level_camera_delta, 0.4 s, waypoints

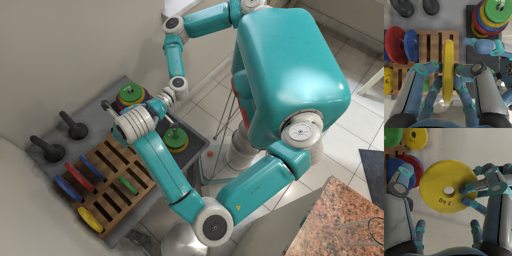R -177 687 366, -67 3 -74, -33 -90 27, 126, tips 0 -70 123, 70 0 123, 0 70 124, -70 0 123. L -200 655 329, -37 86 34, 1 -36 93, 17, tips 0 15 122, 15 0 122, 0 -15 123, -16 0 123. Base. Camera 1670, 2 88 47, 100 -2 0

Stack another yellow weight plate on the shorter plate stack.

R477501474500500500500t500500500i500500500m500500500r500500500 L501497500500500500485t499480488i468499473m497533475r534499475 B500500500
